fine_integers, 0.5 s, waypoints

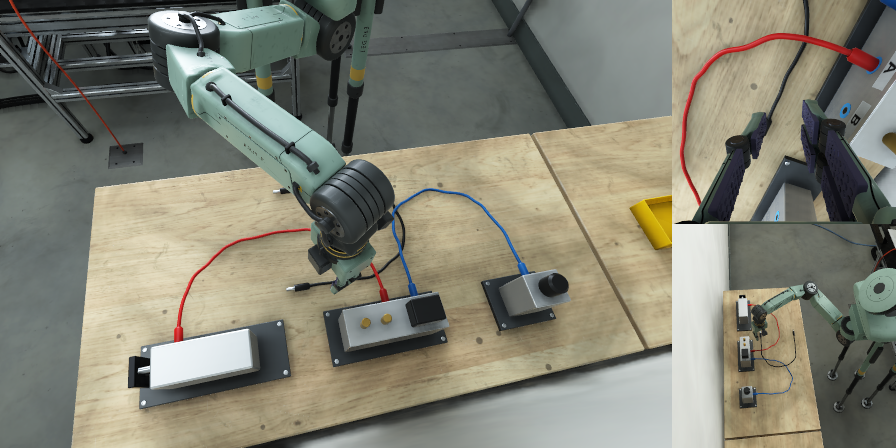R 761 -76 104, 0 0 -100, 92 39 0, 35. Camera 928 -151 675, -40 15 -90, 20 98 7
76086,-7568,10382,17281,26182,-19,3496

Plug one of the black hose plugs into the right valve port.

75267,-10772,8679,22313,22091,54,3499
